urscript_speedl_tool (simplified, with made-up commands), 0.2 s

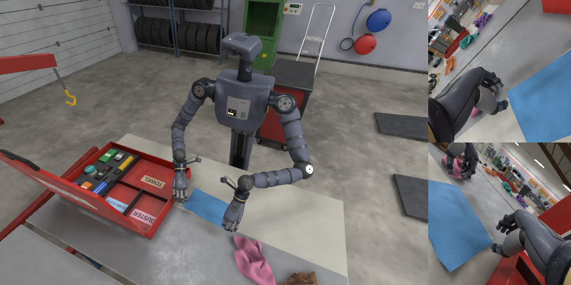R -147 921 586, 4 95 -31, 11 -31 -94, 34, tips 15 22 124, 21 71 125, 4 72 125, -13 72 122, -28 74 109. L 79 921 454, 0 100 0, 51 0 86, 34, tips 15 -23 125, 21 -71 126, 4 -71 126, -13 -72 122, -27 -74 110. Base. Camera 982, 1 67 74, 100 -1 0

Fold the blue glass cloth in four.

right: speedl(in_tool([0.010, -0.007, 0.001, 0.09, 0.06, -0.37]), a=5)
right: rq_move(157)
right: set_thumb([0.000, 0.000, 0.000])
right: set_index([0.000, 0.005, 0.000])
right: set_middle([0.000, 0.005, 0.000])
right: set_ring([0.000, 0.005, 0.000])
right: set_little([0.000, 0.006, 0.000])
left: speedl(in_tool([-0.030, 0.013, -0.062, 0.00, 0.00, 0.00]), a=5)
left: rq_move(159)
left: set_thumb([0.000, 0.005, 0.000])
left: set_index([0.000, -0.005, 0.000])
left: set_middle([0.000, -0.005, 0.000])
left: set_ring([0.000, -0.005, 0.000])
left: set_little([0.000, -0.005, 0.000])
set_base([0.000, 0.000, 0.00])
